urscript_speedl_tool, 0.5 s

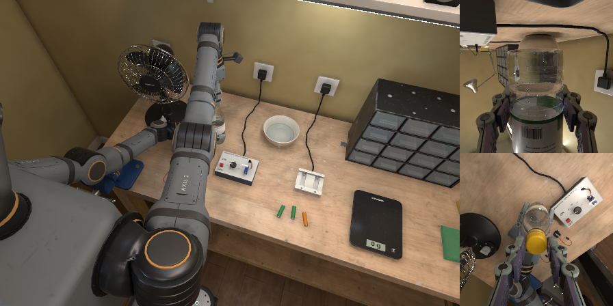R -50 681 700, 0 100 0, 44 0 -90, 30. L -37 854 702, 97 18 19, -19 1 98, 58. Camera 971, 0 82 57, 100 0 0

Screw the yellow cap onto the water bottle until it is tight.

speedl(in_tool([-0.001, 0.000, 0.015, 0.00, 0.00, 0.00]), a=5) # right
rq_move(255) # right
speedl(in_tool([0.000, 0.000, 0.000, 0.00, 0.00, 0.00]), a=5) # left
rq_move(137) # left
